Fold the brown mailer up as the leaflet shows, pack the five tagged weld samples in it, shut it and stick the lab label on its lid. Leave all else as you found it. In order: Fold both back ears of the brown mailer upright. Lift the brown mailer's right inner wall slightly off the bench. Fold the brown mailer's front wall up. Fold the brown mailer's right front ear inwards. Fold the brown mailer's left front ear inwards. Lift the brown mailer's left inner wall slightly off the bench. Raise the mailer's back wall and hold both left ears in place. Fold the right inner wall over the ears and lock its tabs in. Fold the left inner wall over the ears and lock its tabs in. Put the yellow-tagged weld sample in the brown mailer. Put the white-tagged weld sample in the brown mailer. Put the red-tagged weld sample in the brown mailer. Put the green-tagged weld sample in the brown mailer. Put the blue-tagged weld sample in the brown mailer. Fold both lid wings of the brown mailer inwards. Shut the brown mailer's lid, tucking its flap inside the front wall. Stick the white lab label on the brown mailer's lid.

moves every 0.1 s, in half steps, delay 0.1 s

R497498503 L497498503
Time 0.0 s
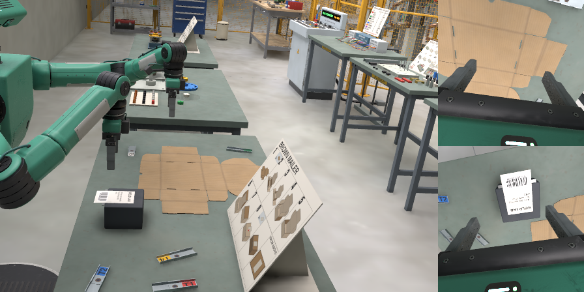C521 R434639564500600500488500599110e391624492 L466634673500600500487500599110e409618736

B503504496
B510515485
B518528471
R502498507 B525539461
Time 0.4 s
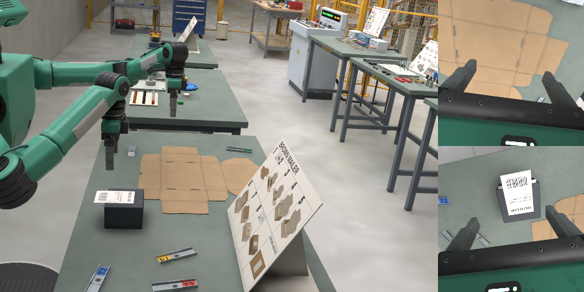C521 R434640563500600501491499600110e390624493 L469634672500600501490499600110e412618736

B529543457
B527540459
B521531467
B512519480
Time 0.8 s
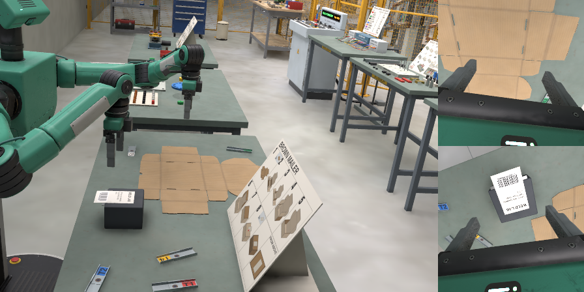C521 R436640569500600500502500600110e383624502 L483635672499600500502500600110e432618741

hold
hold
hold
L500500500
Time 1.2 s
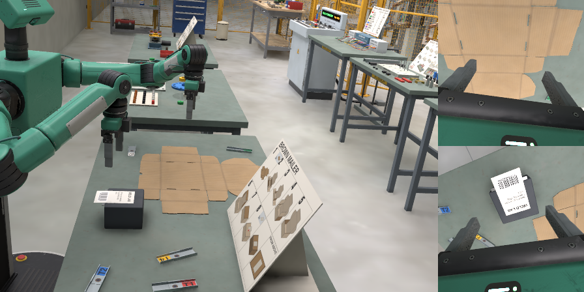C521 R434639568500600500505500600110e380624504 L484634670500600500504500600110e438618742

hold
hold
hold
hold
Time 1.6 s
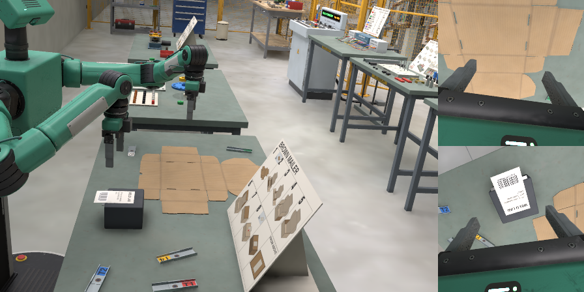C521 R435640568500600500504500600110e380624504 L485634670500600500504500600110e438618742

hold
hold
R536514528500498500500e532482516 L518534528497496500500e494496530
R574530555503496500500e559464530 L537568551496492499500e487490556
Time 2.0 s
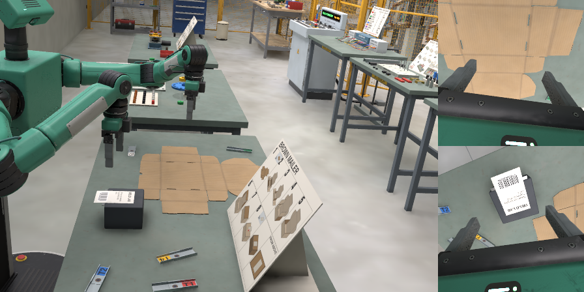C521 R435640568500600500504500600110e380624504 L485635670500600500504500600110e438618742

R595538569503494500500 L551588569494488500500
R595538566501494499500e573470548 L549588567494488500500e486506547
R595538566501494499500e577478555 L548588560496490499500
R592532569503496497500e580492563 L546580559494490497500
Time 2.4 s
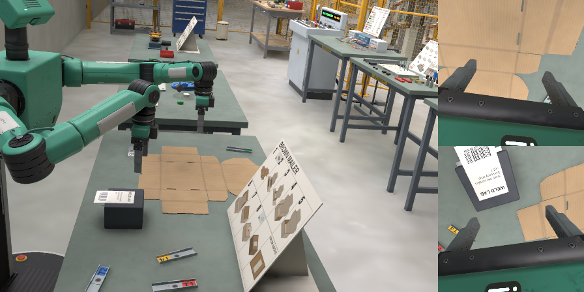C521 R455648581499600501500499600110e394618512 L495653683500600497496503600110e435618752

R593538570504494498500e581516572 L546588556494490500500e496530513
R596538564 L547582552496490499500e495542506
R596538561501494499500 L531552534497492497500e497536500
R593532564503494497500 Le499518499
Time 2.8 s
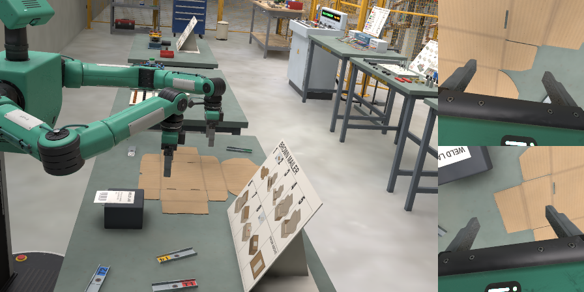C521 R475656595499600503497497600110e409618526 L505671694500600493489507599110e433624757

R590534567503494497500 L497498503
R592532566503494497500
R593536567
R593538567503496497500 L499498499
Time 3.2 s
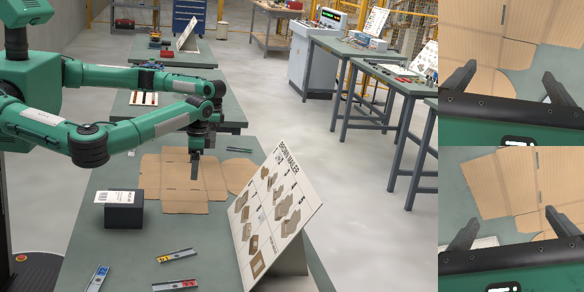C521 R494663608499600505492495600110e422620544 L505671695501600493489507599110e432626758

R592538566503494497500
R584536562504494498500
R553524540
hold
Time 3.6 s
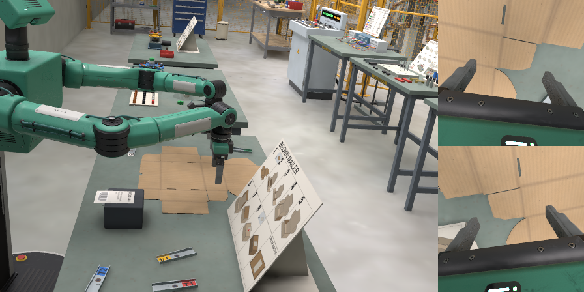C521 R513671622498600507489493599110e432622567 L505671695501600493489507599110e432626758

R500498497500500497500
hold
hold
hold
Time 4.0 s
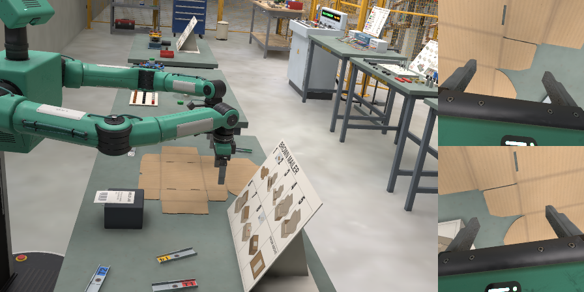C521 R513671622499600507489493599110e433622571 L505671695501600493489507599110e432626758

hold
R496498502
hold
hold
hold
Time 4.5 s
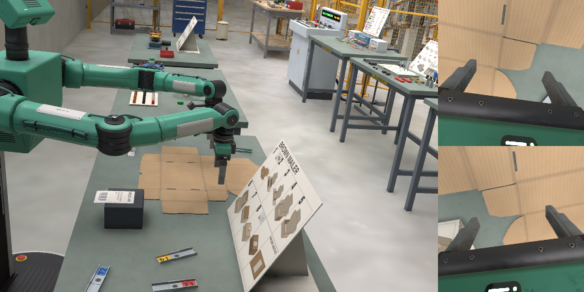C521 R513671622499600507489493599110e433622571 L505671695501600493489507599110e432626758

R499528499 L500528500
R500558500 L501558501
R500576500 L503576500
R500568500 L503568497
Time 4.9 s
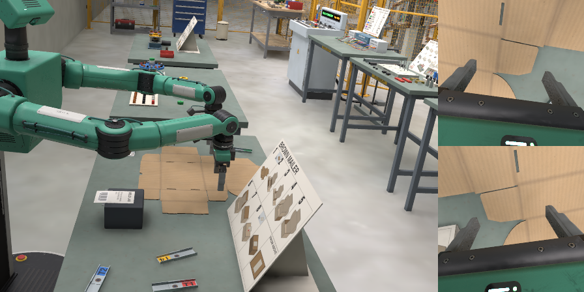C521 R514679622499600507489493599110e433625572 L506679695501600493489507599110e432629757

R496550499 L498550496
R494530500 L497530494500500500500
R495514509 L498512487
R495504517 L499506480
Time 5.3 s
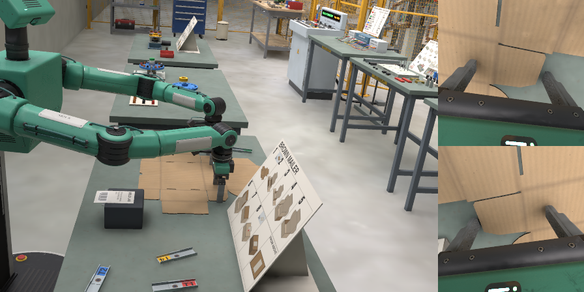C521 R514689622499600507489493599110e432631572 L506689694501600493489507599110e432635756

R495504520 L499504480e508500480
R498500511 L499502486e507494487
R499490513 L499490486e505494491
R498478514 L499476486
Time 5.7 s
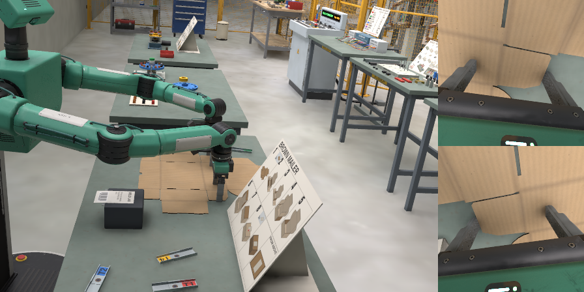C521 R513689624500600505489495599110e433630574 L506689693500600495488505599110e433634754

R495466517 L499464483
R491462519 L496462480
R492464523 L496464477
R495472520 L498472482
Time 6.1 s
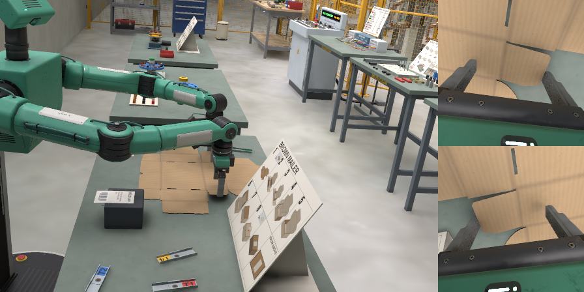C521 R514683624500600505489495599110e433628574 L507683692501600495488505599110e434632754

R498492496 L497492506
R500516470504500501500 L494514530
R502534469 L495532528
R498536490 L496536507
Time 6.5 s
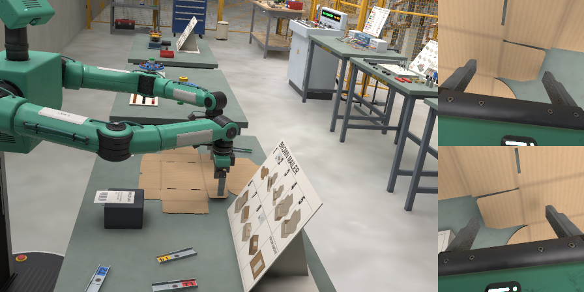C521 R514684622499600506489494599110e433627573 L506683695501600494489506599110e433631755

R496528513 L498528485
R495510523 L498512476
R495490520 L498490479
R495476512 L498476487
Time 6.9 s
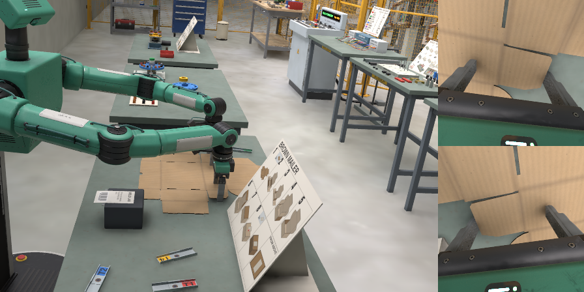C521 R514688624499600506489494599110e433630574 L507688693501600494488506599110e433635755

R494466516 L498462482
R494462519 L498458479
R493458526 L499458475e511478480
R493456531506500500500 L499460469496502499500
